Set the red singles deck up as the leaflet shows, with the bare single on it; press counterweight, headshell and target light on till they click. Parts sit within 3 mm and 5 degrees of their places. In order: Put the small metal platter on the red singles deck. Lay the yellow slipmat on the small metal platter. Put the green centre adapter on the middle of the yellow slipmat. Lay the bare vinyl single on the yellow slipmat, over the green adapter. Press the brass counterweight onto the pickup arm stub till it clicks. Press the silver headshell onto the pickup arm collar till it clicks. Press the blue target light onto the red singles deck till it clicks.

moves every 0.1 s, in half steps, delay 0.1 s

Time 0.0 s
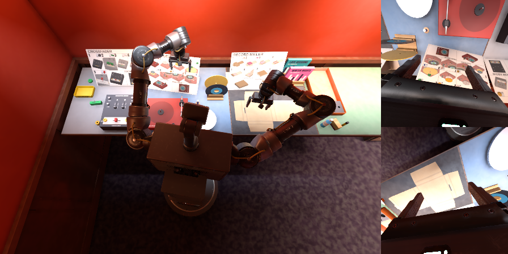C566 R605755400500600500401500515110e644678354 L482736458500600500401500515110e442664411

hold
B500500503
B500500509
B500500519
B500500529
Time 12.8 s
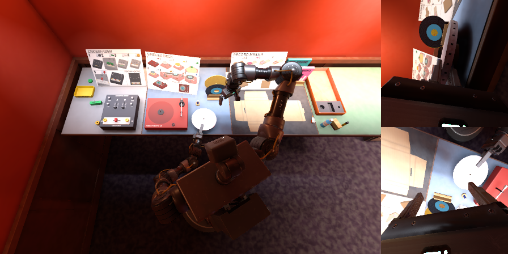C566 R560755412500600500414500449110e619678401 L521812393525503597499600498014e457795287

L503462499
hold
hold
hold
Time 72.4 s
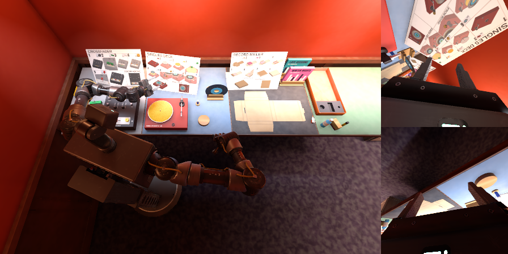C566 R554791358515591539407500536110e569708278 L438762454557532575465427558059e330742424

L496498499 B526502573
R498498499 B526502573
B525502568
B522501558
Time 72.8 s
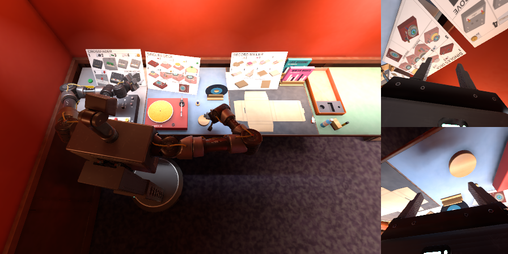C566 R540791399507591542401500515110e572708324 L406762467540533586453427549059e307742415

B518501548
R502500494 L503498497 B512501536
B507500522
hold
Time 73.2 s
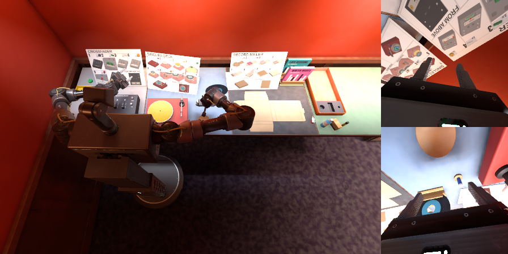C566 R525791427500591542400500500110e569708356 L382762474526533591446427542059e293742406

R504498495 L505498497
hold
hold
hold
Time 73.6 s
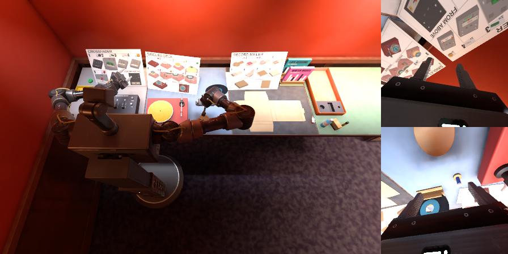C566 R525791426500591542400500499110e568708358 L382762473526532591446427541059e292742406

L491470514501500492500
L484436528503500484500
L474406540504500476500e477454499
L471396543505500472500e475444500
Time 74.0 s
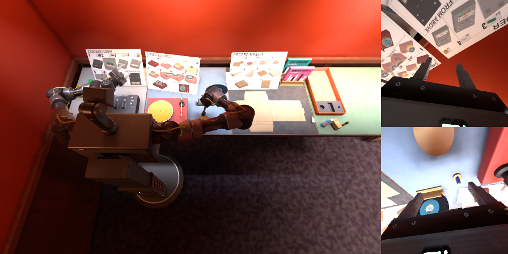C566 R525791427500591542400500499110e568708358 L380754477527529592441430540059e291740405

L466388543506498470500e477442501
L467394542506498470500e480452497
L469410536505498472500e485466495
L473428531505496474500e487478496
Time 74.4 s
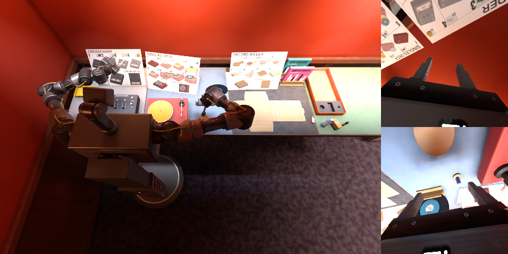C566 R525791427500591542400500499110e568708358 L374733486532520593427442537059e286729405

L467432529505494472500
L460428531506494470500
L452428530506492468500
L451434528508492469500
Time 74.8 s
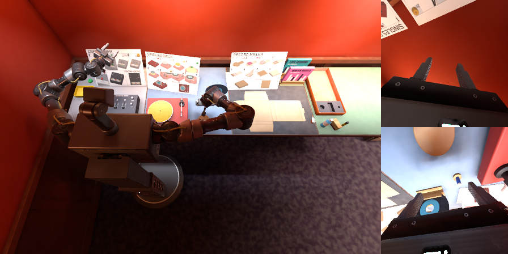C566 R525791427500591542400500499110e568708358 L367719492531511594416456533059e284726404

L448442523508490469500
L444448521508488469500
L439452517507486467500e484502484
L435454516507486467500e486500485
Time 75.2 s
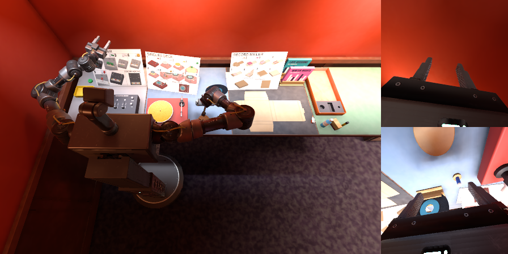C566 R525791427500591542400500499110e568708358 L358709496527502596408472526059e281726401

L436460514507486467500e486504485
L439470511506486468500
L437476510506484468500
L434476509507482467500
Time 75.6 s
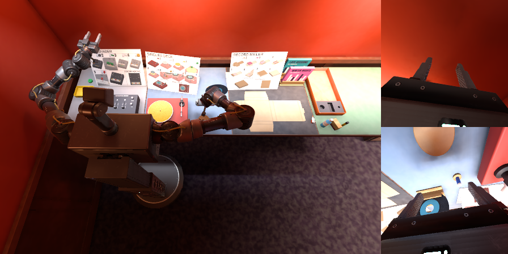C566 R525791427500591542400500499110e568708358 L346701499517493598402493516059e278727399

L434480507509482467500
L437490506508482469500
L437494504506482470500e498516493
L435498504506480468500e499512496
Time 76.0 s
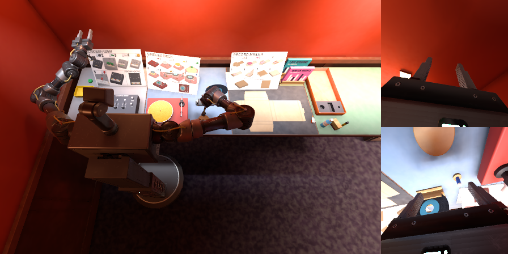C566 R525791427500591542400500499110e568708358 L332697501501486599402517503059e278730397

L432500500507480467500
L432506500507478467500
L437508500506480468500
L443510500506480470500
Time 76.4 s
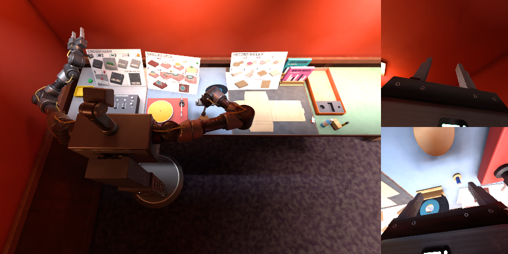C566 R525791427500591542400500499110e568708358 L318698502484483597408539491059e278733396

L444514498506480470500
L442518497506478468500e512510508
L438524496505478466500
L441524495505478466500
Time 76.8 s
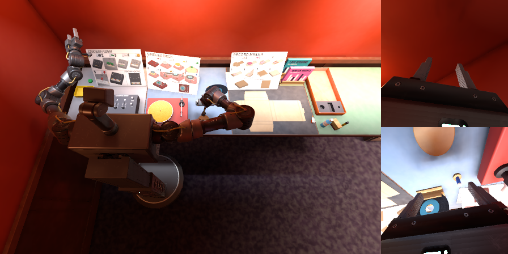C566 R525791427500591542400500499110e568708358 L308700501470485594419555483059e280737397

L446526492504478470500
L452526492505480472500
L454528493506480470500
L452532492505478468500
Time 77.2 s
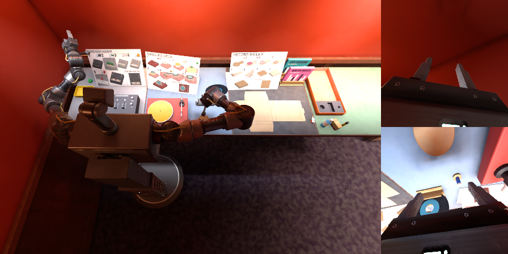C566 R525791427500591542400500499110e568708358 L296706500452491587438574474059e282739398

L452536492505478466500
L452540492505478466500e519498519
L456542492505478468500e518498517
L460538493504480470500e516500514
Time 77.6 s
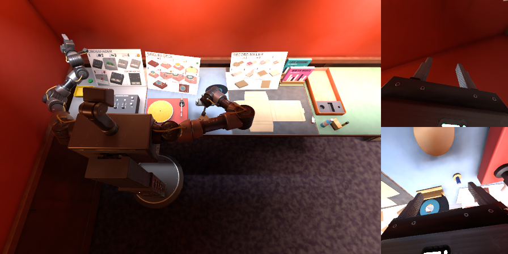C566 R525791427500591542400500499110e568708358 L287714499439501579461587469059e286740401

L460540493504480470500e517504512
L460544493505480466500e517506512
L461550491506478464500
L463552492505480466500
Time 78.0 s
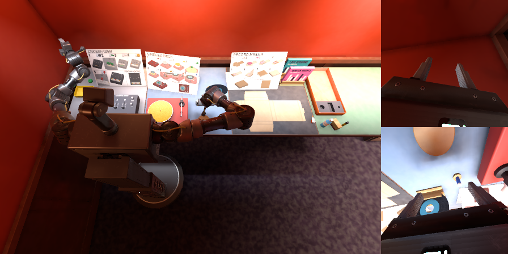C566 R525791427500591542400500499110e568708358 L280721497432512572482593468059e289741403

L468552494503482467500e513512504
L472552495503482467500e506510500
L475550494505482468500
L477558492505482466500
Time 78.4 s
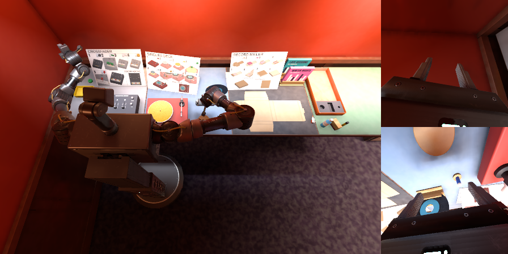C566 R525791427500591542400500499110e568708358 L273733496427529562512595470059e292744404

L479562493506484464500
L481564494506484462500
L485560493506486464500
L490556492505486466500
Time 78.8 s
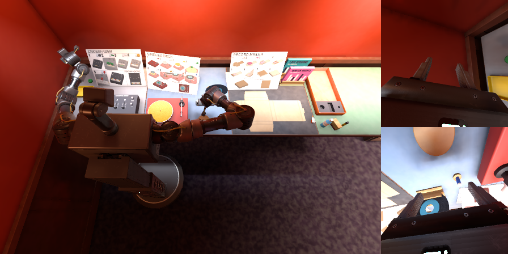C566 R525791427500591542400500499110e568708357 L269745495430545555538589477059e297750405

L492556493505486466500
L491564495506488464500
L494568498508488465500
L499572497508488463500
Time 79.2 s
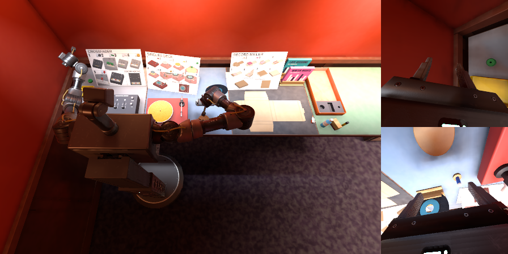C566 R525791427500591542400500499110e568708358 L267757494438559551560578484059e304756405

L501566498508490463500
L503566499508492463500
L506566500508492465500
L510568501508494465500
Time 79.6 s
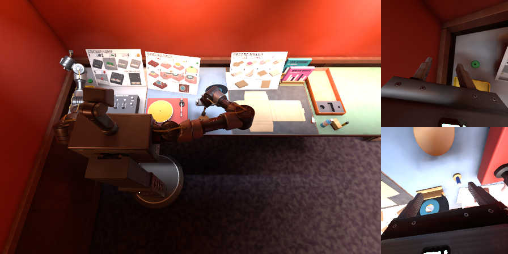C566 R525791427500591542400500499110e568708358 L267771494451571551579560492059e314763406

L514570503510496463500
L516572501511496461500
L519574500513496462500
L523574501513498462500
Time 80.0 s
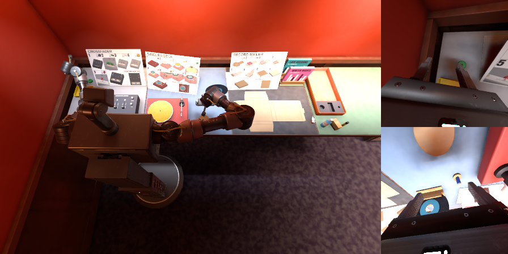C566 R525791427500591542400500499110e568708358 L270785494469578554592538498059e325766407

L526576505513498462500
L525572506513498462500
L523570506513500462500
L521562505511500468500
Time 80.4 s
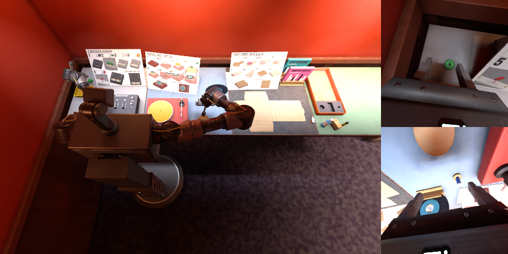C566 R525791427500591542400500499110e568708358 L275800495490579561599512501059e334766410

L514536503509500480500
L506514500
hold
hold
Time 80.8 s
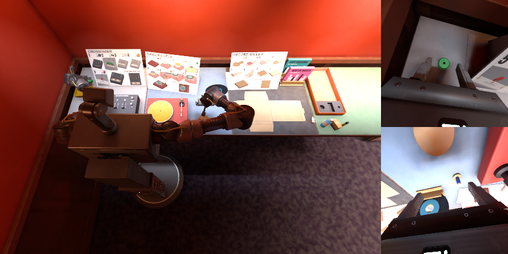C566 R525791427500591542400500499110e568708358 L277806496500576565600500501059e336764411

hold
L500518506
L502534511497500501500e493502496
L503544516
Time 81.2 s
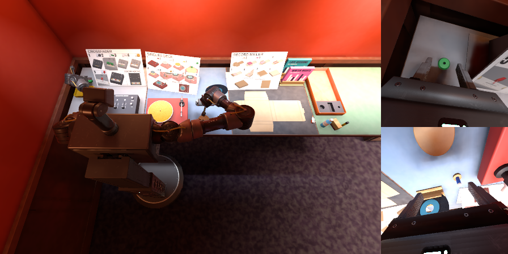C566 R525791427500591542400500499110e568708357 L277808496499576565600500501059e336764411

L501542515
L501536515
L501528511
L500516506
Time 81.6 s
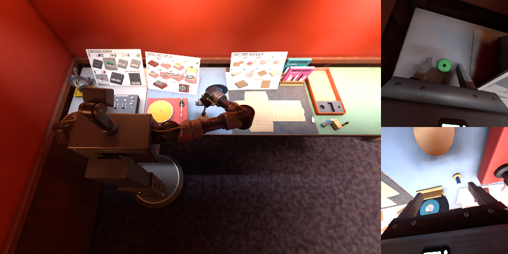C566 R525791427500591542400500499110e568708358 L278816499499577564600500501059e333763411

hold
hold
hold
L501500498500500500460
L500500500500500500460
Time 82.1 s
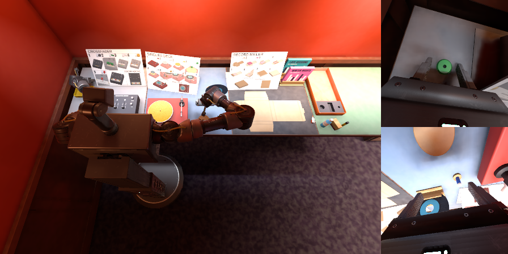C566 R525791427500591542400500499110e568708358 L278818500499577564600500501059e332763411

L500500500500500500460
L500498500500500500460
L500498500500500500460
L500500500
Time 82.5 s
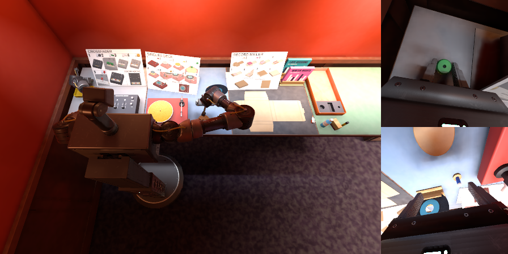C566 R525791427500591542400500499110e568708358 L278818500499577564600500501036e332763411

L500492500
L499476497
L500464500
L501462498
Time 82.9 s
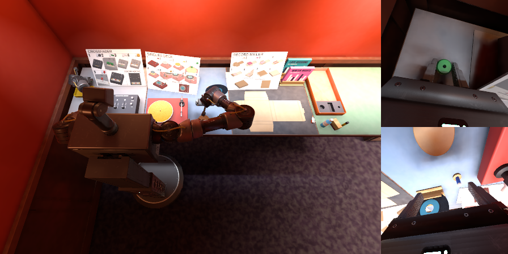C566 R525791427500591542400500499110e568708358 L278815500499577564600500501036e333763412

L500470500
hold
hold
L500500500
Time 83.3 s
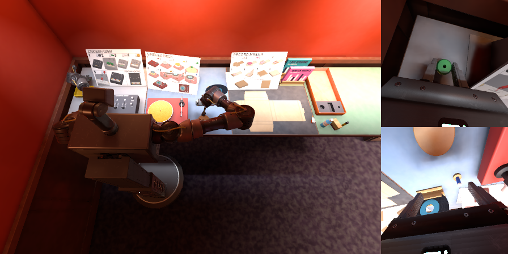C566 R525791427500591542400500499110e568708358 L278810500499577564600500501036e334762412

hold
L501494498
L501472492499504504500
L503446484497508508500
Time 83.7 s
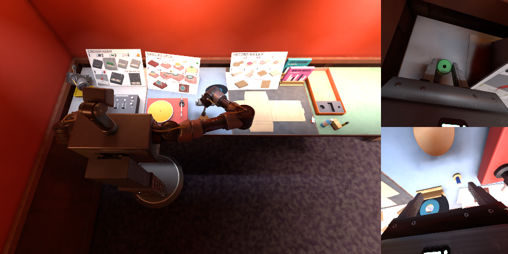C566 R525791427500591542400500499110e568708358 L278810500499577564600500501036e334762412

L507428479495514509500
L510426476495516509500
L512434477494518511500
L513440481494518513500
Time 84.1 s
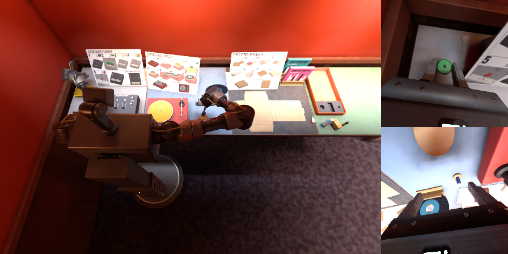C566 R525791427500591542400500499110e568708358 L279796495499578562599507492036e335764411

L516446484491520514500
L518448483491522514500
L522448480490524516500
L526444479492528518500
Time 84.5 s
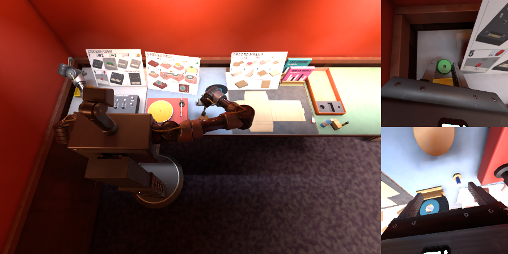C566 R525791427500591542400500499110e568708358 L282786492499581558597515480036e331766409

L530446481492528518500
L527452482490528518500
L518470489492518510500
hold
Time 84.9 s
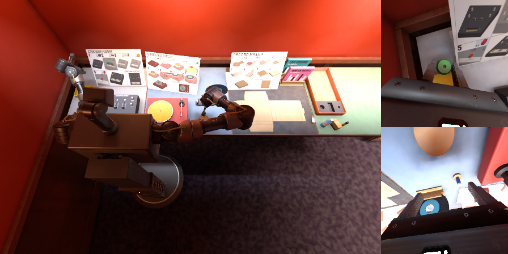C566 R525791427500591542400500499110e568708358 L288775488499585553588526460036e325768406

hold
L500500500500500500500
hold
R501496498 L498496499
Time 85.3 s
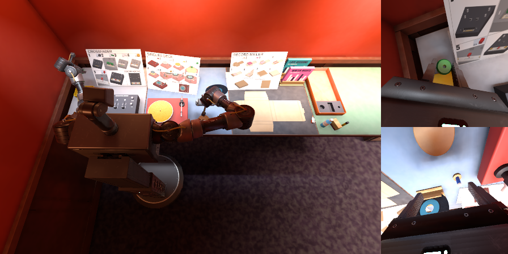C566 R525791427500591542400500499110e568708358 L288774488499585552587526458036e324767406

R500486500e500486500 L498488499e504490499
R500472500e500472500 L500472500e505476497
R500458500e499458502 L501458498e503462499
R501446498e501454498 L501446498e496454501
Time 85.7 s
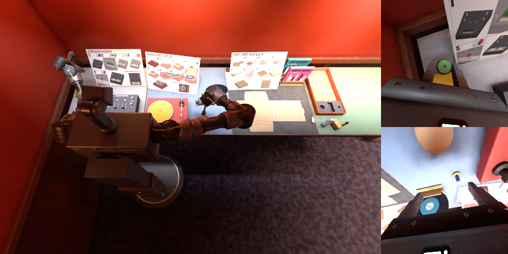C566 R525787427500591542400500499110e568706357 L288770488499585552587526459036e324765406

R500448500e500456500 L500448500e496454501
R500454500e500458500 L500452500e497454501
R500458500e499458502 L498458499e500456500
R500456500e500456500 L500458500e501456498
